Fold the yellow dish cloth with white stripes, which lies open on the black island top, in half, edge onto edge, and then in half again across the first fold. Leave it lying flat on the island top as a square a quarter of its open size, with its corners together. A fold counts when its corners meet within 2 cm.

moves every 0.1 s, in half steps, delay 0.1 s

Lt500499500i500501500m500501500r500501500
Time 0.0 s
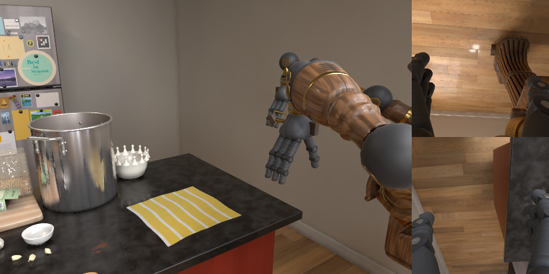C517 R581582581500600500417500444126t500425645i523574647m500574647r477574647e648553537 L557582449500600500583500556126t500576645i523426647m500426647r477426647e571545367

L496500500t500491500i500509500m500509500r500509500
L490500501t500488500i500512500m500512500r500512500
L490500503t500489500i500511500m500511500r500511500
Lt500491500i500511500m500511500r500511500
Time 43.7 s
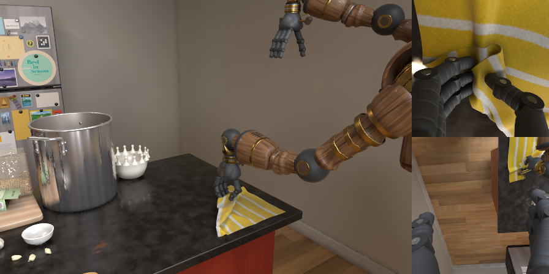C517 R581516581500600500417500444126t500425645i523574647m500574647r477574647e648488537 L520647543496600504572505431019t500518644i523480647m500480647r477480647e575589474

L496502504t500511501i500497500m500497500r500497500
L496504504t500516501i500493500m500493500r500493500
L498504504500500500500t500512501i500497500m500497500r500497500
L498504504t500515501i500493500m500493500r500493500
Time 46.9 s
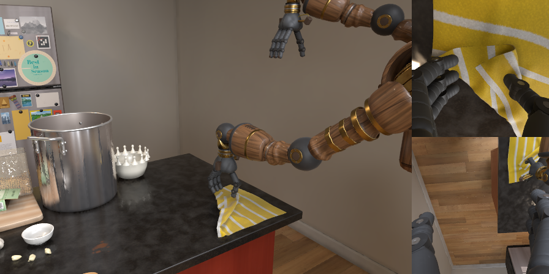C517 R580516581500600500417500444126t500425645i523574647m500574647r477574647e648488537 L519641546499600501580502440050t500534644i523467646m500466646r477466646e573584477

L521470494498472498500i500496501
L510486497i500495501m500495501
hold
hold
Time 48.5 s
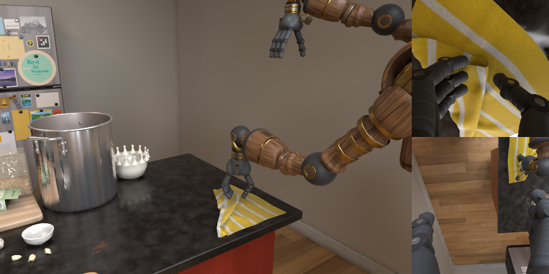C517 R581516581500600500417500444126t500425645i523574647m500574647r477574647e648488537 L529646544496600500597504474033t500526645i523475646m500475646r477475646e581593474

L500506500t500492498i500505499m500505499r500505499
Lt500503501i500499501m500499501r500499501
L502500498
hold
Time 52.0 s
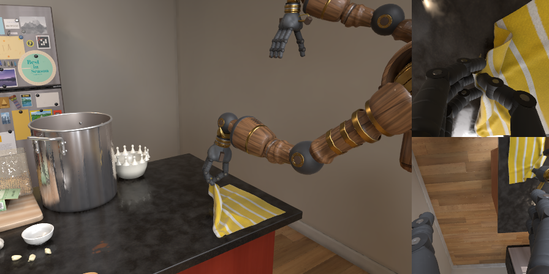C517 R581516581500600500417500444126t500425645i523574647m500574647r477574647e648488537 L502631545473596502596526511000t500505642i523498643m500488647r477498644e571583477

L449514492508482515500
L455518491508482515500
L461518489509484511500
L467516492509484507500
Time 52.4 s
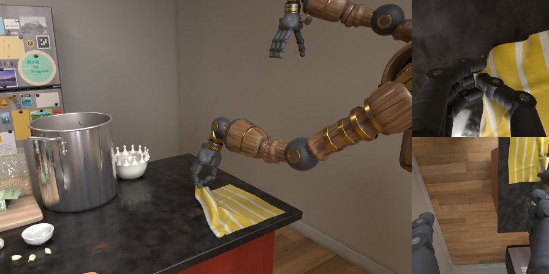C517 R580516581500600500417500444126t500425645i523574647m500574647r477574647e648488537 L491634543463593503590536526000t500505642i523499643m500488647r477498643e568582476

L480510496
hold
hold
hold
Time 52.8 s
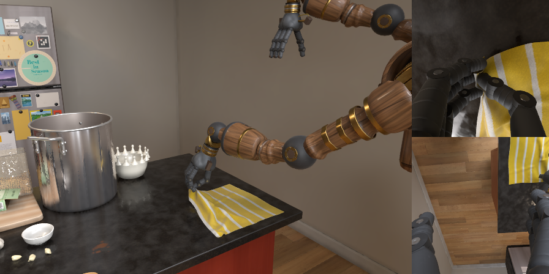C517 R581516581500600500417500444126t500425645i523574647m500574647r477574647e648488537 L487636542460592504588536532000t500505642i523499643m500488647r477498643e567581476

hold
hold
L483498494497496512500
L469500492491492521500
L476510497491492525500t500492496
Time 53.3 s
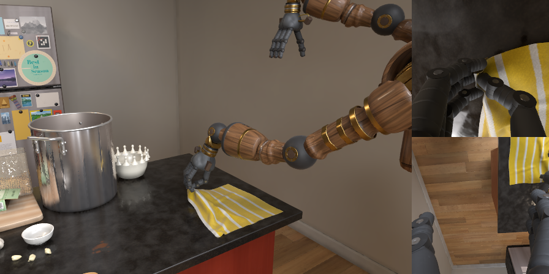C517 R581516581500600500417500444126t500425645i523574647m500574647r477574647e648488537 L483636541453588500583544533000t500505642i523499643m500488647r477498643e567580477

L492520503493492525500
L503528506495492526500
L509528511497494524500
L507518507498498516500t500492496
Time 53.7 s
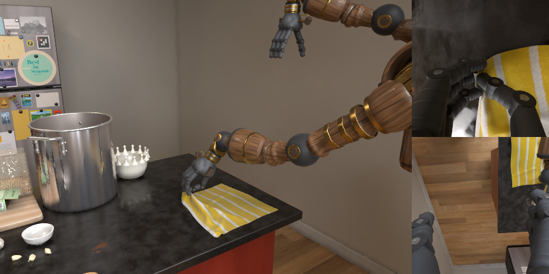C517 R581516581500600500417500444126t500425645i523574647m500574647r477574647e648488537 L483642543438578493572560535000t500504642i523499643m500488647r477498643e572580481

L504504502
Lm500512496
L500500498
hold
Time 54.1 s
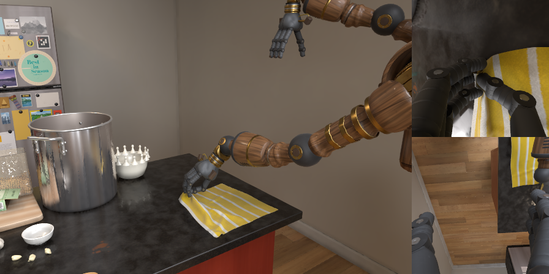C517 R580516581500600500417500444126t500425645i523574647m500574647r477574647e648488537 L483642543436576493570562535000t500504642i523499643m500488647r477498643e573581481

hold
hold
L498502500509496495500
L496506500515492490500
L496508500518490486500
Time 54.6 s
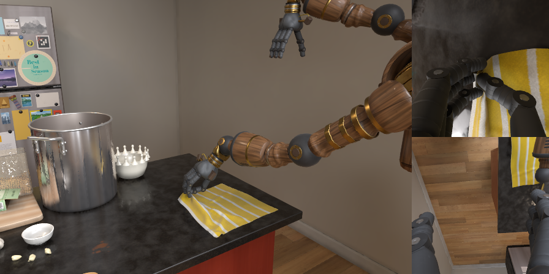C517 R581516581500600500417500444126t500425645i523574647m500574647r477574647e648488537 L482643543439579496571557541000t500504642i523499643m500488647r477498643e571580480

L498508502518490486500
L498504502516492488500t500496498i500498501m500509497r500498501
L498500502515494490500t500504501i500492502m500503498r500492502
L498496502515494492500t500511503i500487503m500499499r500488503
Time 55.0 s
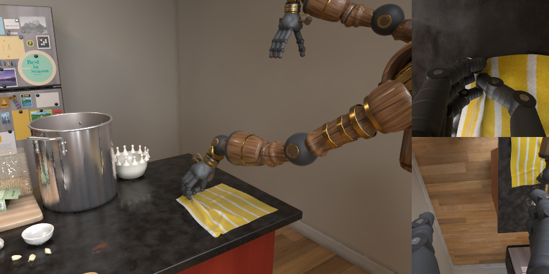C517 R581516581500600500417500444126t500425645i523574647m500574647r477574647e648488537 L482644544447585502573545552000t500505642i523497644m500488647r477496644e569579478

L498498500513494491500t500511503i500490502
L498498500513494489500t500513502i500490501m500493500r500490501
L498498502513492489500t500507502i500495501m500496501r500495501
L498498502513492491500t500508500i500493500m500493500r500493500
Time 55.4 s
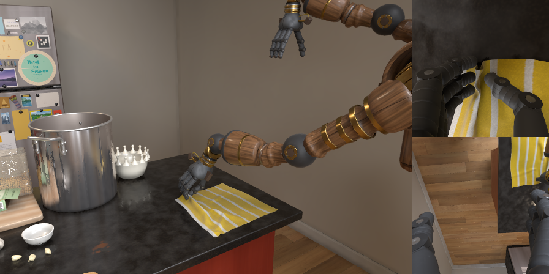C517 R581516581500600500417500444126t500425645i523574647m500574647r477574647e648488537 L482644544453588509573533560016t500517645i523484646m500484646r477484646e566579477

L500498502513494491500t500504500m500496500r500496500
L500500500513494489500t500507500i500493500m500493500r500493500
L498500500513494491500
L498504500509496495500
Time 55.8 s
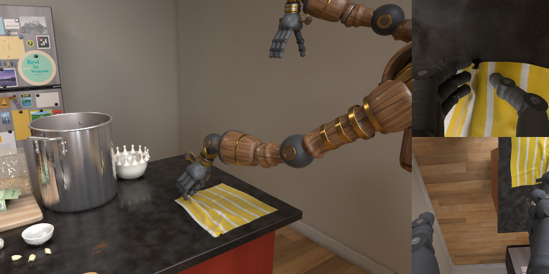C517 R581516581500600500417500444126t500425645i523574647m500574647r477574647e648488537 L481644545458590515572522566028t500524645i523478646m500478647r477478647e565579474

L500510500
L500510500
L500510500t500503500i500497500m500497500r500497500
L498508498500502498500t500504500
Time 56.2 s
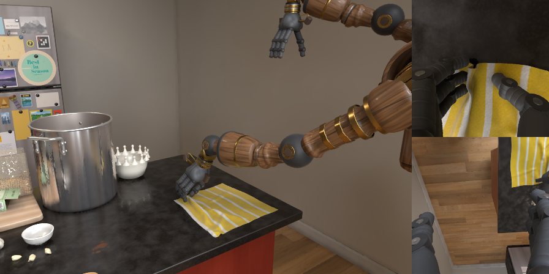C517 R581516581500600500417500444126t500425645i523574647m500574647r477574647e648488537 L481646545459590516572521567031t500524645i523476647m500476647r477476647e564579475

L495506493502502496500t500506500i500496500m500497500r500496500
L495506493502502496500t500509501i500496500m500496500r500496500
L495506493502502496500t500509501
L495506493502502496500t500511501i500495500m500495500r500495500
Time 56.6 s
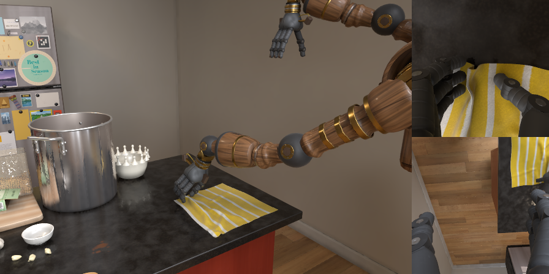C517 R581516581500600500417500444126t500425645i523574647m500574647r477574647e648488537 L480646544462590519573517566040t500529644i523471647m500471647r477471647e563578473

L495506493500502496500t500511501
L496506496t500513500i500495500m500495500r500495500
L496506496500502498500t500512500
L498506496t500515500i500494500m500494500r500495500
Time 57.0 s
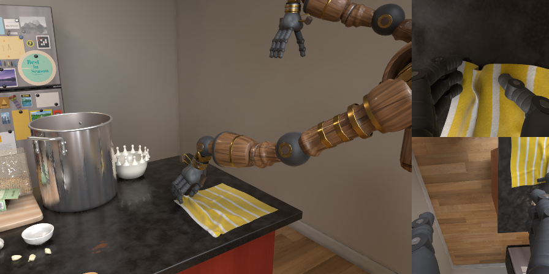C517 R581516581500600500417500444126t500425645i523574647m500574647r477574647e648488537 L479646543464591521574514565052t500537644i523467647m500467647r477466647e561577473

L499506494500502498500t500513500r500495500
L498506496500502496500t500514500i500494500m500494500r500494500
L496508496t500512500i500495500m500495500r500495500
L498506496t500512500i500495500m500494500r500494500
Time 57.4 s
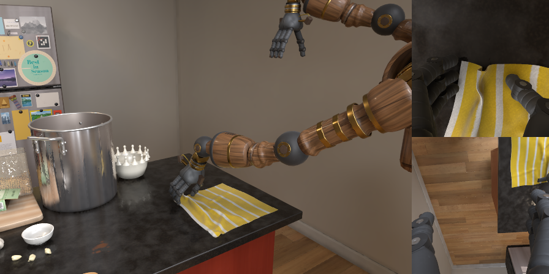C517 R581516581500600500417500444126t500425645i523574647m500574647r477574647e648488537 L478646542466591523575512565069t500547644i523460647m500460647r477460647e560576472

L498506496500500498500t500512500i500494500m500494500r500494500
L496506496500502498500i500495500m500495500r500495500
L496506496t500510499i500494500m500494500r500494500
L496506496500500500500i500495500
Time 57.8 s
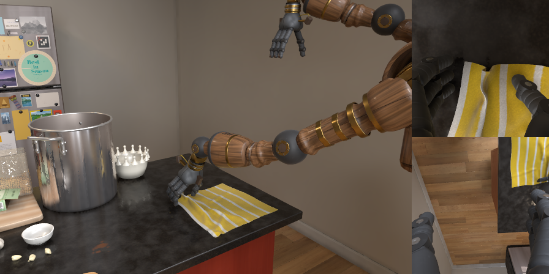C517 R581516581500600500417500444126t500425645i523574647m500574647r477574647e648488537 L477646541467591524576511564083t500555644i523454647m500454647r477454647e559575472

L498506496500500500500t500506500
Lt500503500
L502502498t500500501
L502490500t500498501
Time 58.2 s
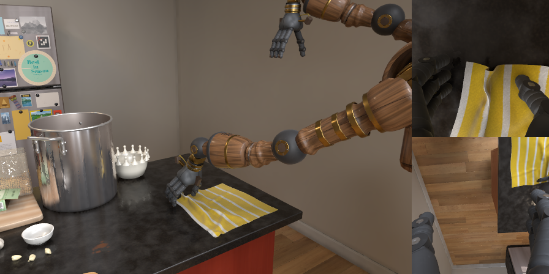C517 R581516581500600500417500444126t500425645i523574647m500574647r477574647e648488537 L476646541467591524576510565089t500558644i523451647m500451647r477452647e558575471

L504476498t500492501i500503500m500503500r500502500
L515468490t500491501i500502500m500502500
L532470482t500496500i500501500m500501500r500501500
L541468477t500495500i500504500m500504500r500504500
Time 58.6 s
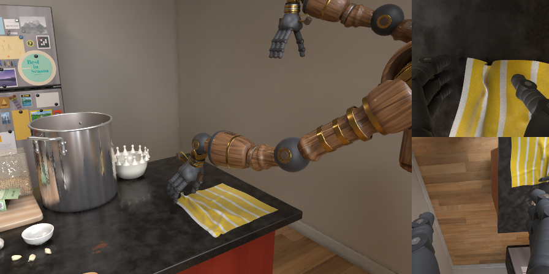C517 R580516581500600500417500444126t500425645i523574647m500574647r477574647e648488537 L480641539467591524576511564081t500552645i523453647m500453647r477453647e561583466

L543466475t500496500r500504500
L530476481t500496500i500504500
L511490493t500496500
Lt500496500
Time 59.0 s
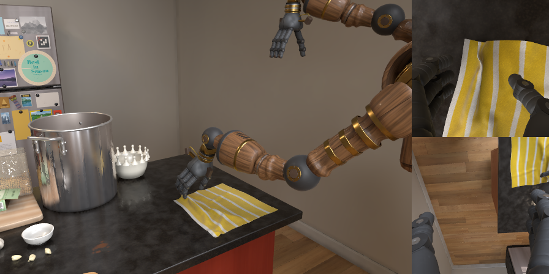C517 R581516581500600500417500444126t500425645i523574647m500574647r477574647e648488537 L486636535467591524576511564074t500548645i523457647m500456647r477456647e564590459

Lt500499500i500501500m500501500r500501500
L500500500t500501500
L498502504500504502500t500496500i500504500m500504500r500504500
L495506511499506506500t500494500i500505500m500505500r500505500
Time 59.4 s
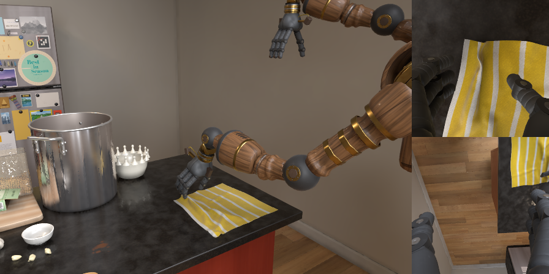C517 R581516581500600500417500444126t500425645i523574647m500574647r477574647e648488537 L486636536467591524577511563071t500546645i523458647m500458647r477458647e564589460

L492508517501508508500t500491500i500505500m500505500r500505500
L490510519501508508500t500494500i500505500m500505500r500505500
L488512521501508508500t500495500i500505500m500505500r500505500
L488510521501508508500t500494500i500507500m500506500r500506500
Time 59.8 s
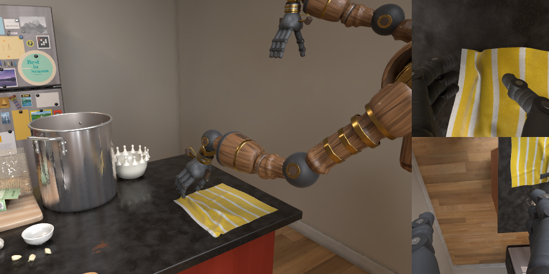C517 R581516581500600500417500444126t500425645i523574647m500574647r477574647e648488537 L483639540463589526579515559057t500539645i523464647m500464647r477464647e565588463

L490508517503508512500i500505500m500505500r500505500
L490508515502508516500t500495500i500505500m500505500r500505500
L495520509501504512500t500494500i500505500m500505500r500505500
L500530504501502506500t500498500i500501500m500501500r500501500
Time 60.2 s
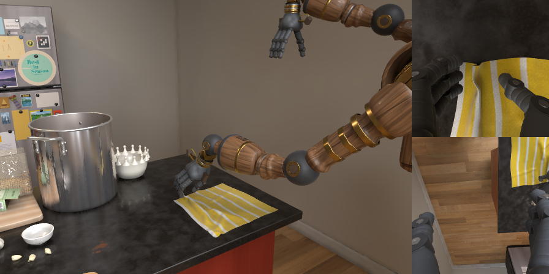C517 R581516581500600500417500444126t500425645i523574647m500574647r477574647e648488537 L481641543457585529580522555046t500533645i523470647m500469647r477469647e566588464

L502528500t500494498i500503499m500503499r500503499
L500518498t500498500i500501500m500501500r500501500
L500510500t500493498i500504499m500504499r500504499
L500508498t500491498i500505499m500505499r500505499
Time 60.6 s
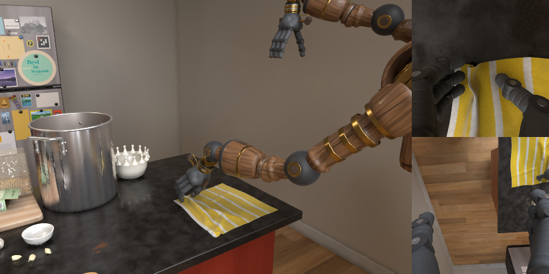C517 R581516581500600500417500444126t500425645i523574647m500574647r477574647e648488537 L481646544456585530581523555039t500529644i523472646m500472646r477472647e566588465

L498508498500500498500t500493498i500504499m500504499r500504499
L495506495500502496500t500500501i500499500m500499500r500500501
L491504495500502496500t500510502i500492501m500493501r500493501
L493504495502502496500t500506502i500497501m500497501r500496501
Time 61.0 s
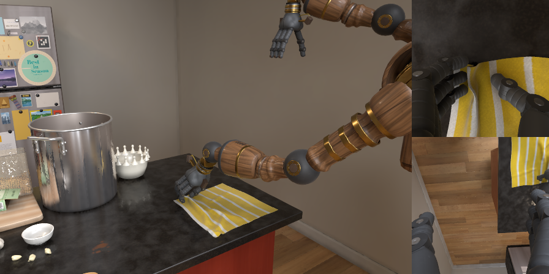C517 R581516581500600500417500444126t500425645i523574647m500574647r477574647e648488537 L480646543458585531581521554035t500525644i523473646m500473646r477475646e565587465

L493504495503502494500t500514501i500491501m500491501r500487501
L495506495503502494500t500508501i500499500m500499500r500498500
L495506495500502496500t500517501i500492500m500492500r500491500
L496506498500502498500t500511501i500499500m500499500r500499500
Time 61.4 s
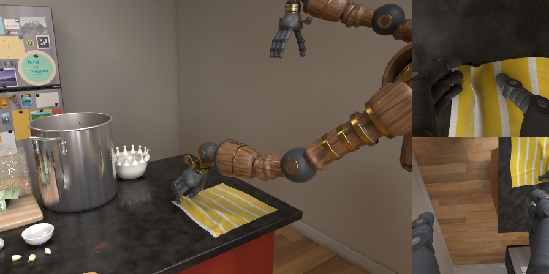C517 R581516581500600500417500444126t500425645i523574647m500574647r477574647e648488537 L479646542461586533583517553047t500532644i523467647m500467647r477467647e563586464

L496506498500502496500t500520500i500491500m500491500r500492500
L496506498500502496500t500514501i500499500m500499500r500499500
L496506498500502498500t500521499i500491500m500491500r500492500
L498508496500502498500t500514500i500497500m500497500r500497500
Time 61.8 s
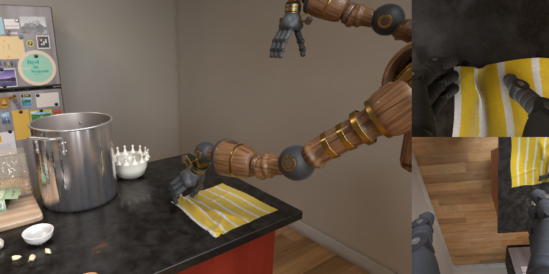C517 R581516581500600500417500444126t500425645i523574647m500574647r477574647e648488537 L477646542463586535584515552064t500544645i523462647m500462647r477462647e561584464

L498508496t500519498i500491500m500491500r500491500
L496508496498502498500t500514499i500496500m500496500r500496500
L496508498498502498500t500516498i500492500m500492500r500492500
L496508498500500498500t500510499i500496500m500496500r500496500
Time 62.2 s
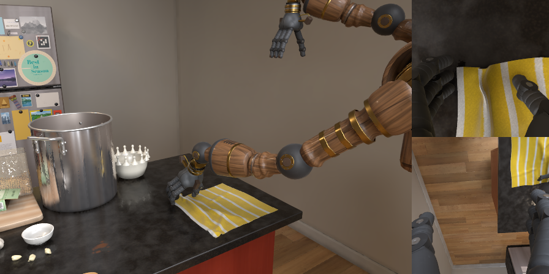C517 R581516581500600500417500444126t500425645i523574647m500574647r477574647e648488537 L476646541465587536585513551085t500557644i523454647m500454647r477454647e560582464

L498506498500500498500t500511499i500493500m500493500r500493500
L498506496t500505500i500497500m500497500r500497500
L496506496500502500500t500507499i500494500m500494500r500494500
L496504496t500502500i500498500m500498500r500498500
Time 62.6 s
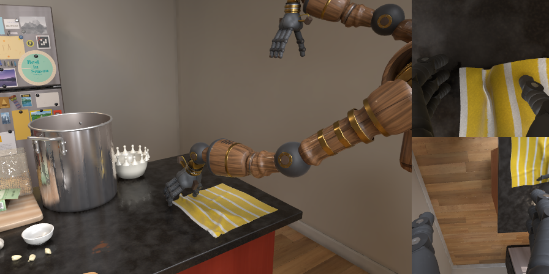C517 R581516581500600500417500444126t500425645i523574647m500574647r477574647e648488537 L475646540466587537585511551098t500565643i523449647m500448647r477448647e559581464

L496504496498502498500t500505500i500493500m500493500r500493500
L495504495t500500501i500497500m500498500r500496500
L495504495t500503500i500493499m500493499r500490499
L495504495t500498501
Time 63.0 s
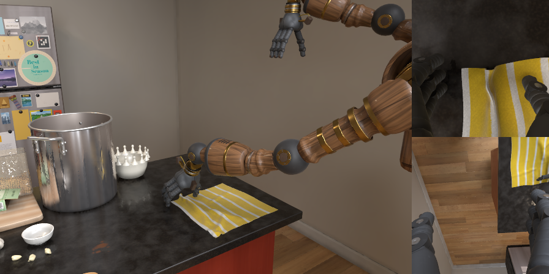C517 R581516581500600500417500444126t500425645i523574647m500574647r477574647e648488537 L474646540468587537586511550108t500569643i523443647m500443647r477442647e558580465

L495504495500500500500r500496500
Lt500494502i500498500m500498500
Lt500493502
Lt500492502r500501500
Lt500491502i500502500m500502500r500502500
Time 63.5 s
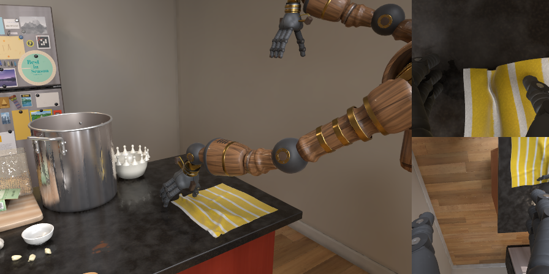C517 R581516581500600500417500444126t500425645i523574647m500574647r477574647e648488537 L473646540468587538586510550111t500568644i523439646m500439646r477438647e557579465

L498492498t500493502r500501500
L498478498t500488503i500505501m500505501r500503501
L496474498496498502500t500486502i500507501m500507501r500506501
L497480494492494499500t500502500i500501500m500501500r500501500
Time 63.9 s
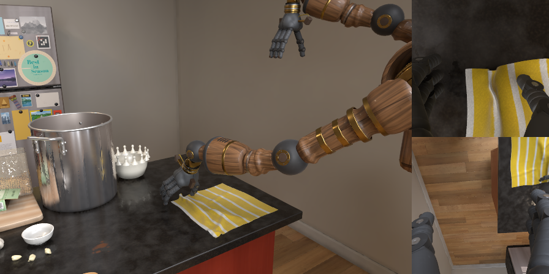C517 R580516581500600500417500444126t500425645i523574647m500574647r477574647e648488537 L473643539468588536586511551096t500557646i523443647m500443647r477442647e557580464

L497482494490492499500t500497499i500504500m500503500r500507500
L495486491490492499500t500495498i500505499m500505499r500504499
L493486489492492499500t500491499i500509500m500510500r500510500
L491488487494490503500t500492499i500506500m500505500r500505500
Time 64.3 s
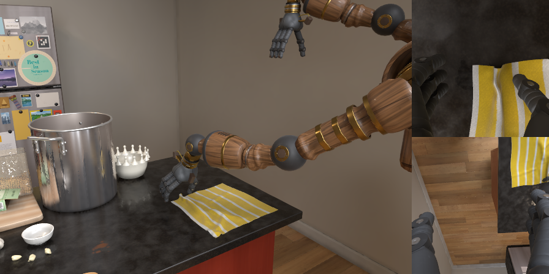C517 R581516581500600500417500444126t500425645i523574647m500574647r477574647e648488537 L472640537467590528582514555085t500552645i523449646m500449647r477448647e556577466

L490492485495490507500t500493500i500505500m500505500r500505500
L492496485497492510500t500494500i500506500m500506500r500506500
L492498485499492512500t500494500m500505500r500510500
L492502485502492514500t500493500i500506500m500506500r500506500
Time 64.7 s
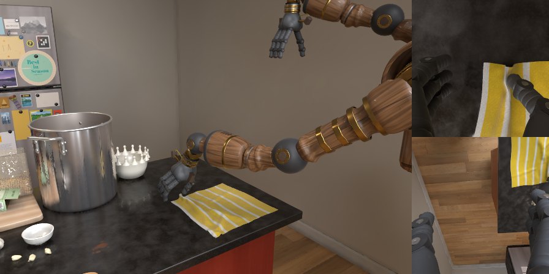C517 R581516581500600500417500444126t500425645i523574647m500574647r477574647e648488537 L469639534459588523577521560072t500546645i523456647m500456647r477456647e558580464

L493504487504492517500t500493500i500505500m500505500r500505500
L493506487506492519500t500496500i500505500m500505500r500505500
L497516492505494513500t500496500i500505500m500505500
L500530496t500496500i500505500m500505500r500505500
